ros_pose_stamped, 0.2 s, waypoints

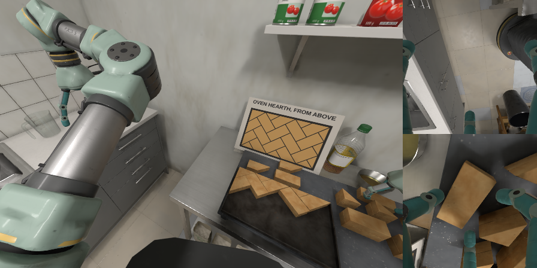R 474 -619 103, 6 -3 -100, -86 51 -7, 76, tips 0 -46 146, 40 23 146, -40 23 146. L 485 433 380, 0 0 -100, 0 -100 0, 142, tips 0 82 147, 71 -41 147, -71 -41 147. Base. Camera 112 10 628, 77 11 -63, 14 -99 0
right_pose: {position: {x: 0.4742, y: -0.6188, z: 0.1035}, orientation: {x: -0.495, y: 0.868, z: -0.030, w: 0.018}}
right_gripper: {position: 0.0756}
right_thumb: {thumb_x: 0.0000, thumb_y: -0.0457, thumb_z: 0.1464}
right_index: {index_x: 0.0397, index_y: 0.0233, index_z: 0.1463}
right_middle: {middle_x: -0.0397, middle_y: 0.0227, middle_z: 0.1462}
left_pose: {position: {x: 0.4851, y: 0.4331, z: 0.3795}, orientation: {x: -1.000, y: 0.000, z: 0.001, w: 0.000}}
left_gripper: {position: 0.1421}
left_thumb: {thumb_x: 0.0000, thumb_y: 0.0820, thumb_z: 0.1466}
left_index: {index_x: 0.0711, index_y: -0.0410, index_z: 0.1465}
left_middle: {middle_x: -0.0711, middle_y: -0.0411, middle_z: 0.1465}
base: {forward: 0.0000, left: 0.0000, turn_left: 0.000}

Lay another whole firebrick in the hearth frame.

right_pose: {position: {x: 0.4759, y: -0.6180, z: 0.0984}, orientation: {x: -0.495, y: 0.868, z: -0.030, w: 0.018}}
right_gripper: {position: 0.0754}
right_thumb: {thumb_x: 0.0000, thumb_y: -0.0464, thumb_z: 0.1463}
right_index: {index_x: 0.0399, index_y: 0.0231, index_z: 0.1461}
left_pose: {position: {x: 0.4851, y: 0.4330, z: 0.3795}, orientation: {x: -1.000, y: 0.000, z: 0.001, w: 0.000}}
base: {forward: 0.0000, left: 0.0001, turn_left: 0.000}
